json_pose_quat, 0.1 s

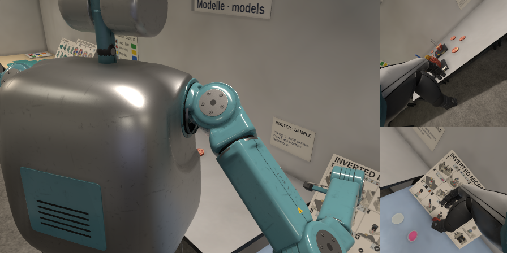R 280 -544 132, 1 1 -100, 93 -36 1, 50, tips 15 14 125, 21 79 125, 4 79 125. L 330 462 227, 1 0 -100, -90 44 0, 66, tips 15 -6 124, 21 -87 126, 4 -87 125. Base. Camera -547 -388 750, 86 30 -41, 33 -94 0
{"right": {"position": [0.280, -0.544, 0.132], "rotation": [0.000, -0.825, -0.566, -0.008], "gripper": 0.050, "thumb": [0.015, 0.014, 0.125], "index": [0.021, 0.079, 0.125], "middle": [0.004, 0.079, 0.125]}, "left": {"position": [0.330, 0.462, 0.227], "rotation": [0.003, -0.527, 0.850, -0.001], "gripper": 0.066, "thumb": [0.015, -0.006, 0.124], "index": [0.021, -0.087, 0.126], "middle": [0.004, -0.087, 0.125]}, "base": [0.000, 0.000, 0.000]}

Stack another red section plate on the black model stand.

{"right": {"position": [0.266, -0.573, 0.118], "rotation": [0.000, -0.860, -0.510, -0.008]}, "left": {"rotation": [0.003, -0.526, 0.850, 0.000]}}
